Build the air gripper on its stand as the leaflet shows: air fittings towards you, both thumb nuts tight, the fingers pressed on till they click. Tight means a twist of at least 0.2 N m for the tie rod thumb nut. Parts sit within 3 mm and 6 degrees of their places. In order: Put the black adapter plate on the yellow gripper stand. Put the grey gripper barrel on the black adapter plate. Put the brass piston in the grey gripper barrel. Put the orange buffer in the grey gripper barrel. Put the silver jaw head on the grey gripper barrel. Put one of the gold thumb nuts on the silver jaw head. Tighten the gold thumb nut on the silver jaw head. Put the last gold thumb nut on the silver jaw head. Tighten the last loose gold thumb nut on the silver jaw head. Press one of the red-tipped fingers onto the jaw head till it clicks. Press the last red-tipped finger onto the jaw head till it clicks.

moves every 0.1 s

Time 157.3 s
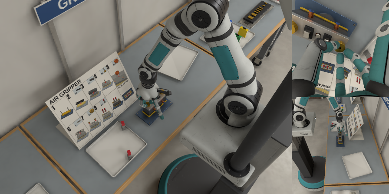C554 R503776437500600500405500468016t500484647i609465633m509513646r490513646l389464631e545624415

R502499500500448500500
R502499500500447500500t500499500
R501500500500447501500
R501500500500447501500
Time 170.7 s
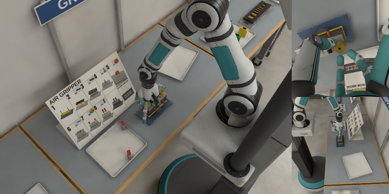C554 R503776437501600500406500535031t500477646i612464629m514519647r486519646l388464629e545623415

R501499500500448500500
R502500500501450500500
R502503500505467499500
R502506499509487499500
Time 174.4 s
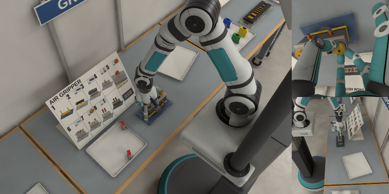C554 R502779437508599510408504539018t500481646i589471645m510512646r491514646l410471645e540626413

R501499500500513501500
R501499500500509501500
Rm487486488r507480488
Rt500518490i499500501m489490492r504483491l501500500
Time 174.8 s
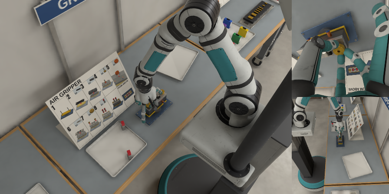C554 R502779437509599509412503548018t500481646i589471645m510511645r491515646l411471645e539626413

Rt500516491m491492494r503484492
R502498500500501500500t500518489m490490492r505482490
R502498500500505500500t500521488m488488491r506480489
R502499501499510500500t500523486m487486489r508479487
R502499501499513500500i501500500m487487489r507478487
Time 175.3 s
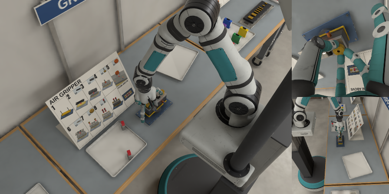C554 R502779437509599508416503554018t500481646i588471646m510511645r491515646l412472645e539626413

R502499501500513500500
R502499501500513500500
R502499501500514500500
R503499501500514500500
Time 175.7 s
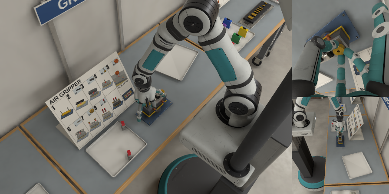C554 R502779437511599506426504567017t500481646i589471645m510510645r492515646l412472645e539627414

R503498501500514500500m486489490r505476487
R503499500500514500500
R503499500500513500500
R503498500500509500500t501522486m485490490r504475486
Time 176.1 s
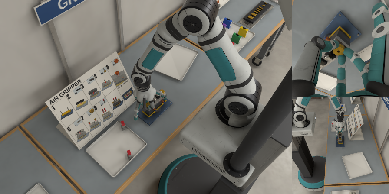C554 R502779437512599504442503582017t500482646i589471645m510510645r492516646l412472645e539627414

R503499500
hold
Rt501522486m485491490r503474486
R502499500500500500500
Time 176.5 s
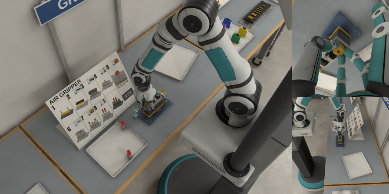C554 R502779437512599504445503583017t500482646i589471645m510510645r492516646l412472645e539627415

Rt501523485r503474485
R502499500t501523485m485491490
Rt501523485r503473485
R501499500500500500500t501523485m486492491
